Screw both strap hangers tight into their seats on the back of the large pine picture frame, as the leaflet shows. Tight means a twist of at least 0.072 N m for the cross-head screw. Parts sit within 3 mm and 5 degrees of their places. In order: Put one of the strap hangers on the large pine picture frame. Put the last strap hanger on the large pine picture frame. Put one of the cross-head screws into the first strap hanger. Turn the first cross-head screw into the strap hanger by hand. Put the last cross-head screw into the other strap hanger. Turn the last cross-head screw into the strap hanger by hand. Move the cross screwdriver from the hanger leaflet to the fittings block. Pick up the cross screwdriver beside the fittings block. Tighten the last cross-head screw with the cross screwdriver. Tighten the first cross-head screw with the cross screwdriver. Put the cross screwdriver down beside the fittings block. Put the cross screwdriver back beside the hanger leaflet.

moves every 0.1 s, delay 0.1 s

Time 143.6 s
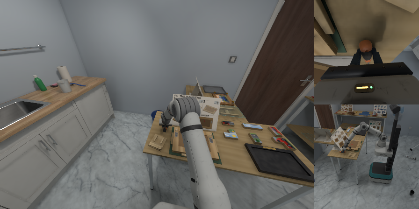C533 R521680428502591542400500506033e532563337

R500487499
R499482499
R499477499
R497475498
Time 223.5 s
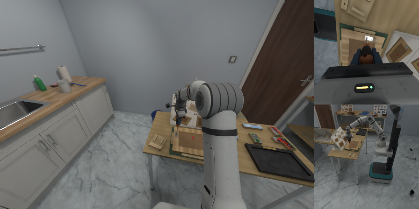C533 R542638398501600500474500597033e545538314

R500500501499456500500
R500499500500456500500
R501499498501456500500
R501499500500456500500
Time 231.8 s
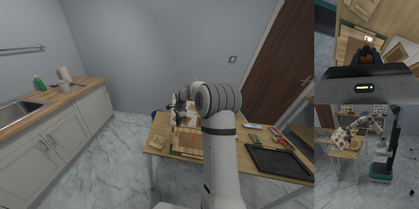C533 R542639398501600500486500599032e545539315

R500504501499528500500
R500504501499528500500
R500504499500529500500
R500504500500529500500
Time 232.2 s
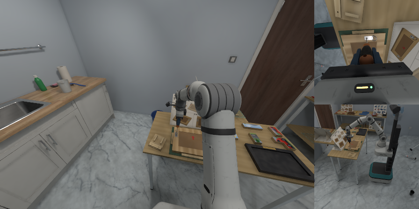C533 R542639398501600499526500597032e545539315

R500501499500521500500
R500499499500508500500
R500499500500499500500
R500499501499496500500
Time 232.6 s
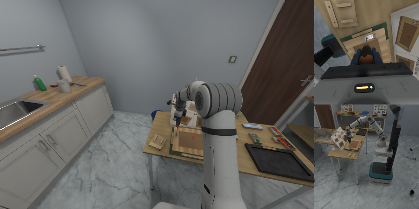C533 R542639398501600499541500591033e545539315

R500499500500496500500
R500498499
R500496499
hold
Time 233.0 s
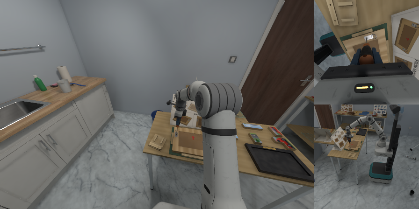C533 R542638398501600499538500592033e545539315

R500498500
hold
hold
hold
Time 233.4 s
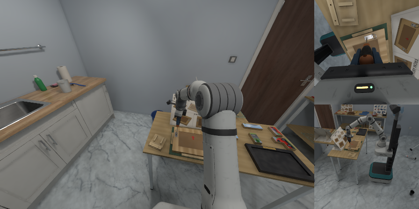C533 R542638398501600499538500592033e545538314

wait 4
R500499499500497500500
R500499499500482500500
R500499500500466500500
R500500501499458500500
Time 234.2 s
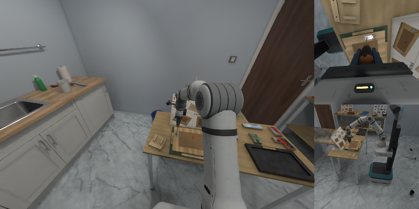C533 R542638398501600500514500599033e545538314

R500500501499456500500
R500500500500456500500
R500499500500456500500
R500499500500456500500
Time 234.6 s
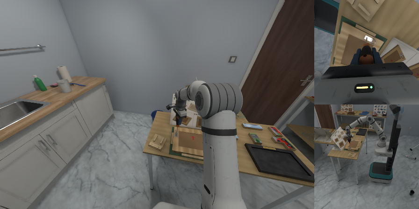C533 R542638398501600500453501588033e545538314

R500500500500456500500
R500500500500456500500
R500499500500456500500
R500499500500456500500
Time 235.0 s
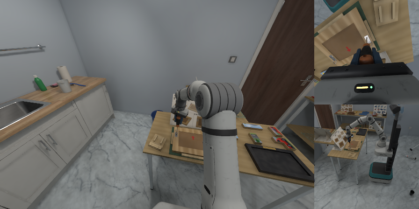C533 R542638398501600501409501542033e545538314

R500500499500456500500
R500500499500455500500
R500500499500455500500
R501500500500456500500
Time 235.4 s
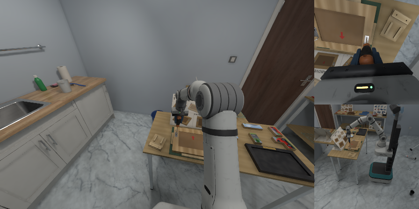C533 R542638398500600501402501479033e545538314

R501500500500456500500
R500500500500456500500
R500499500500456500500
R500499500500456500500
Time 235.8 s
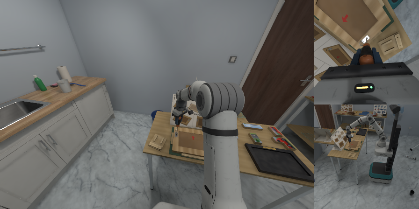C533 R542638398499600501434501425033e545538314

R500499500500459500500
R500500500500474500500
R500500500500490500500
R500500500500498500500
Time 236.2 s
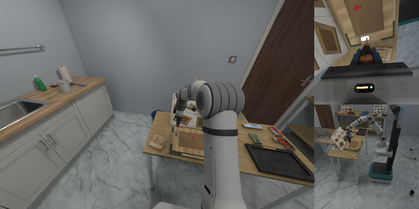C533 R542638398499600501468500405033e545538314

hold
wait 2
R500501499
R500502499
R500502500
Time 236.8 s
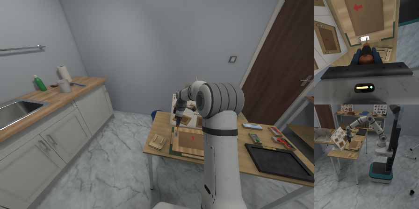C533 R542639397499600501468500405032e545538314

R500502500
R500503500
hold
hold
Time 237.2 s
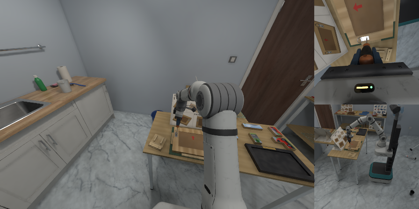C533 R542639398499600501468500405032e545539315

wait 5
R500503500
hold
R500504500
R500504500500506500500
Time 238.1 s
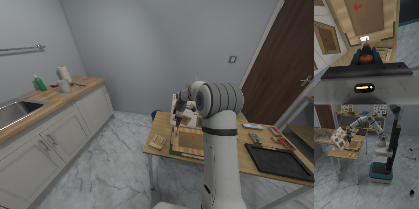C533 R542639398499600501468501405032e545539315

R500504500500516500500
R500504500500525500500
R500504500500528500500
R500504500500528500500
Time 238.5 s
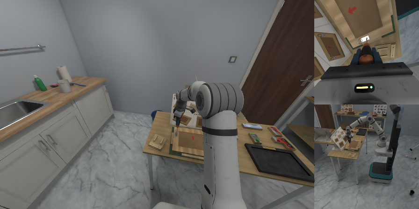C533 R542639398499600501441501419032e545538314

R500504500500528500500
R500504501499528500500
R500504501499528500500
R500504500500528500500
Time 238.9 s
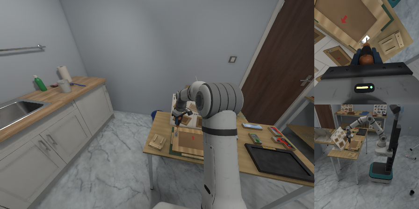C533 R542639398500600501415500448032e545539315

R500504500500528500500
R500504500500528500500
R500504499500528500500
R500504500500528500500
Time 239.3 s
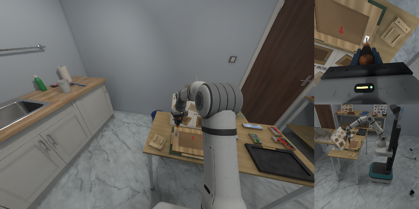C533 R542639398500600501401500485032e545538314

R500504499500528500500
R500504501499529500500
R500504499500529500500
R500504499500528500500
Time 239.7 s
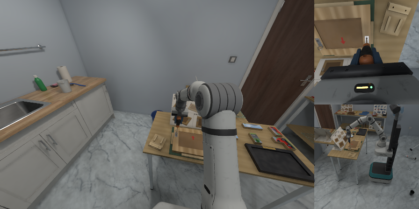C533 R542639398501600501405500531032e545539315

R500504499500528500500
R500504501499528500500
R500504501499528500500
R500504499500528500500
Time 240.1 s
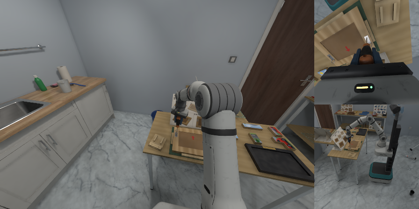C533 R542639398501600500421501561032e545539315

R500504499500528500500
R500504499500528500500
R500504501499528500500
R500504499500528500500
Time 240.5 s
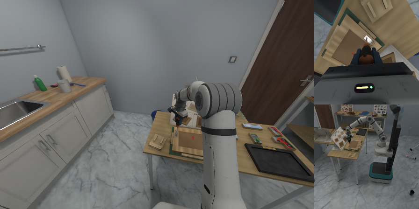C533 R542639398501600500451501587032e545539315

R500504499500528500500
R500504499500528500500
R500504501499528500500
R500504501499528500500
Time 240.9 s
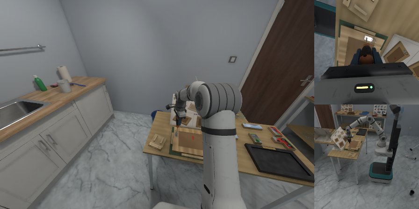C533 R542639398501600500489501599032e545539315

R500504499500528500500
R500504499500528500500
R500504499500529500500
R500502499500522500500
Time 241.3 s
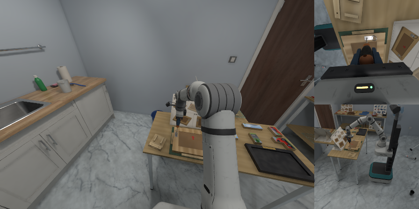C533 R542639398501600499529500596032e545539315

R500499499500509500500
R500498499500499500500
R500498501499495500500
hold
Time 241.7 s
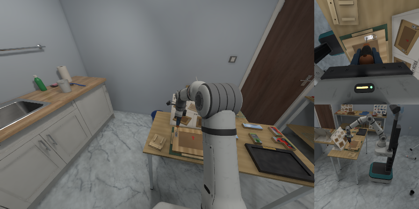C533 R542639398501600499533501594032e545539315

R500499500500498500500
R500497499
R500496499
hold
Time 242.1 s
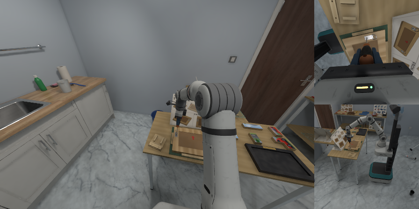C533 R542638398501600499531500595032e545539315

hold
hold
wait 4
R499499500500497500500
R499499500500482500500
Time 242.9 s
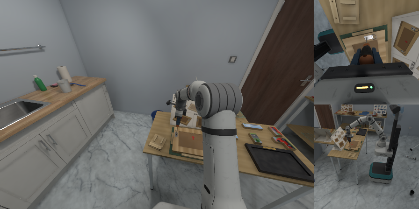C533 R542638398501600499528501596032e545539315

R500499500500466500500
R501500499500458500500
R501500499500456500500
R500500500500456500500
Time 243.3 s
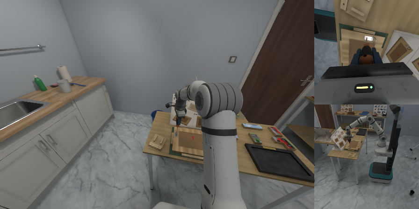C533 R542638398501600500468500595033e545538314

R500499500500456500500
R500500500500456500500
R500500499500456500500
R500500501499456500500
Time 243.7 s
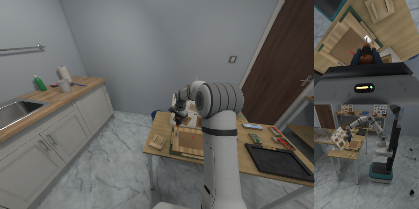C533 R542638398501600501418500557033e545538314

R500499501499456500500
R500500500500456500500
R500499500500456500500
R500499499500455500500
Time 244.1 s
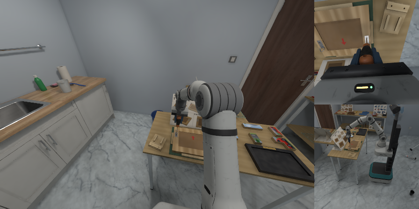C533 R542638398501600501400501505033e545538314

R500500500500455500500
R500500500500456500500
R500499500500456500500
R500500500500456500500
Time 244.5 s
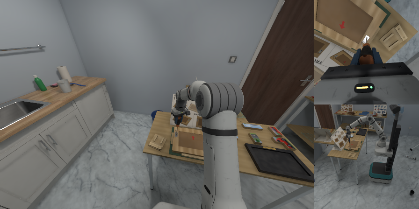C533 R542638398500600501418501443033e545538314

R500500499500456500500
R500500499500456500500
R500499500500459500500
R500499500500474500500
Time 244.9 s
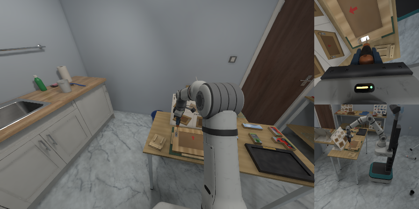C533 R542638398499600501471500404033e545538314

R500500500500490500500
R500500500500498500500
hold
hold
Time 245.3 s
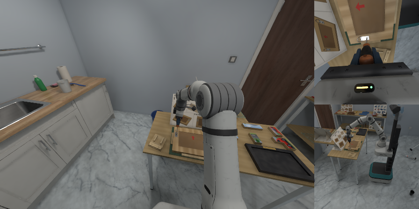C533 R542638398499600501475500403032e545538314

hold
R500500499
R500501499
R500502500
R500502500
R500502500
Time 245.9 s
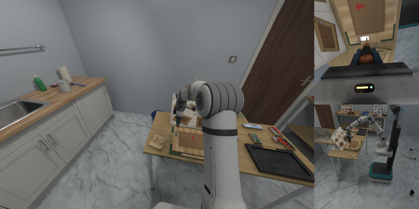C533 R542639398499600501475500403032e545539314

R500502500
R500503500
hold
hold
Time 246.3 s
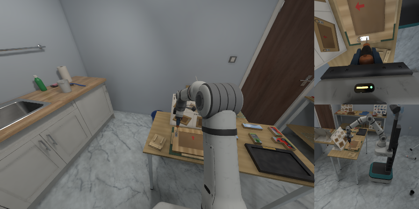C533 R542639398499600501475500403032e545539315

R500501500
hold
R500502500
hold
R500503500
hold
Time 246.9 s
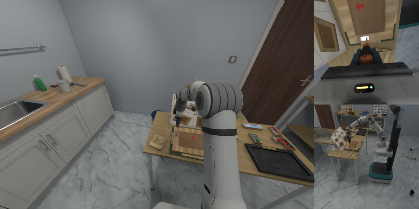C533 R542639398499600501475500403032e545539315

R500504500
R500504500500506500500
R500504500500516500500
R500504500500525500500
R500504500500528500500
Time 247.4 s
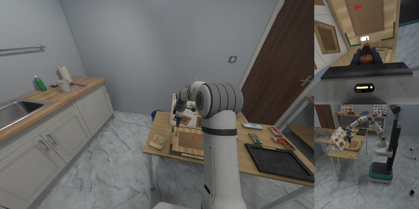C533 R542639398499600501461501408032e545539315

R500504500500528500500
R500504500500528500500
R500504500500528500500
R500504500500528500500
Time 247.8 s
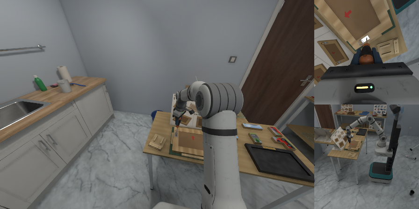C533 R542639398500600501428501431032e545538315

R500504500500528500500
R500504500500528500500
R500504502499528500500
R500504502499528500500
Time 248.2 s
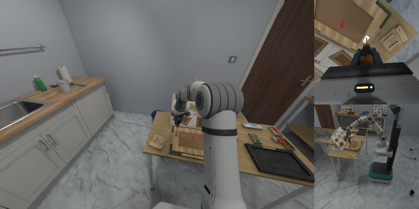C533 R542639398500600502407501464032e545539315

R500504500500528500500
R501504499501528500500
R500504499501528500500
R500504500500528500500
